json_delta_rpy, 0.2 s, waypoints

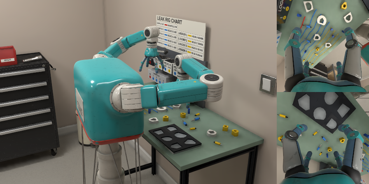R 384 -46 171, 0 0 -100, 4 100 0, 102, tips 0 -58 123, 57 0 123, 0 57 123, -57 0 123. L 356 288 265, 0 0 -100, 0 -100 0, 126, tips 0 73 123, 73 0 123, 0 -73 123, -73 0 123. Base. Camera -304 -1295 752, 32 88 -35, 94 -35 -2

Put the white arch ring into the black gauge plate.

{"right": {"position": {"x": -44.8, "y": 80.6, "z": -60.0}, "rotation": {"roll": 0.3, "pitch": 0.1, "yaw": -2.8}, "grip": 0.60, "thumb": {"thumb_x": 0.0, "thumb_y": 10.1, "thumb_z": 0.1}, "index": {"index_x": -18.6, "index_y": 0.0, "index_z": 0.1}, "middle": {"middle_x": 0.0, "middle_y": -18.6, "middle_z": 0.0}, "ring": {"ring_x": 18.6, "ring_y": 0.0, "ring_z": 0.0}}, "left": {"position": {"x": 0.1, "y": -0.5, "z": 0.0}}, "base": {"forward": 0.3, "left": 0.0, "turn_left": 0.0}}
